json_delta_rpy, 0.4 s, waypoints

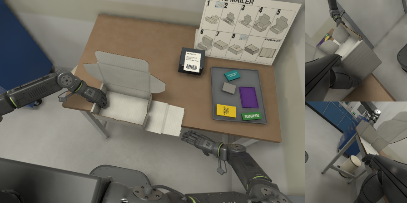R 334 -384 760, 9 25 -96, 34 90 27, 81, tips 13 -31 89, 18 110 90, 3 110 90, -10 111 87, -26 105 70. L 440 95 819, 1 -1 -100, 11 99 -1, 6, tips 14 -41 104, 18 -60 104, 4 -61 104, -10 -59 102, -23 -61 92. Base. Camera 124 -215 1652, 41 6 -91, 17 -98 1

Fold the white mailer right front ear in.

{"right": {"position": {"x": -0.1, "y": 42.4, "z": -22.9}, "rotation": {"roll": 1.1, "pitch": -0.1, "yaw": -0.4}, "thumb": {"thumb_x": 0.0, "thumb_y": -0.2, "thumb_z": -0.1}, "middle": {"middle_x": 0.1, "middle_y": 0.2, "middle_z": 0.2}, "ring": {"ring_x": -0.4, "ring_y": 0.4, "ring_z": -0.2}, "little": {"little_x": 0.0, "little_y": 0.5, "little_z": 0.4}}, "left": {"position": {"x": -1.5, "y": 0.0, "z": -10.1}, "rotation": {"roll": 0.3, "pitch": 0.4, "yaw": 0.0}, "grip": 0.00, "thumb": {"thumb_x": 0.9, "thumb_y": -13.0, "thumb_z": -5.7}, "index": {"index_x": -0.1, "index_y": 2.5, "index_z": -0.7}, "middle": {"middle_x": 0.0, "middle_y": 0.1, "middle_z": 0.0}, "ring": {"ring_x": 0.1, "ring_y": 1.1, "ring_z": -0.2}, "little": {"little_x": 0.3, "little_y": -0.6, "little_z": 0.1}}, "base": {"forward": -0.1, "left": -0.1, "turn_left": 0.0}}
